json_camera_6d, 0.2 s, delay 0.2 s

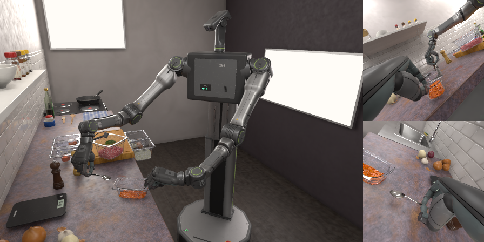R -463 274 1247, 9 94 34, -15 35 -93, 0, tips 21 45 127, 22 64 131, 8 53 76, -12 51 68, -26 49 62. L -158 306 1165, -70 64 33, 71 68 18, 0, tips 19 -45 147, 20 -65 149, 7 -53 74, -12 -51 67, -26 -50 60. Camera 722, 0 -95 -32
{"right": {"position": [-0.463, 0.274, 1.247], "rotation": [0.985, -0.037, -0.169, -0.146, 0.348, -0.926], "gripper": 0.000, "thumb": [0.021, 0.045, 0.127], "index": [0.022, 0.064, 0.131], "middle": [0.008, 0.053, 0.076], "ring": [-0.012, 0.051, 0.068], "little": [-0.026, 0.049, 0.062]}, "left": {"position": [-0.158, 0.306, 1.165], "rotation": [0.109, -0.364, 0.925, 0.708, 0.681, 0.185], "gripper": 0.000, "thumb": [0.019, -0.045, 0.147], "index": [0.020, -0.065, 0.149], "middle": [0.007, -0.053, 0.074], "ring": [-0.012, -0.051, 0.067], "little": [-0.026, -0.050, 0.060]}}

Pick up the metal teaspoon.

{"right": {"position": [-0.461, 0.321, 1.268], "rotation": [0.977, -0.072, -0.200, -0.163, 0.349, -0.923], "gripper": 0.000, "thumb": [0.021, 0.049, 0.125], "index": [0.023, 0.060, 0.128], "middle": [0.008, 0.053, 0.077], "ring": [-0.012, 0.051, 0.068], "little": [-0.026, 0.049, 0.062]}, "left": {"position": [-0.158, 0.306, 1.165], "rotation": [0.110, -0.364, 0.925, 0.706, 0.683, 0.185], "gripper": 0.000, "thumb": [0.019, -0.054, 0.145], "index": [0.021, -0.054, 0.145], "middle": [0.007, -0.053, 0.075], "ring": [-0.012, -0.051, 0.067], "little": [-0.025, -0.049, 0.061]}}
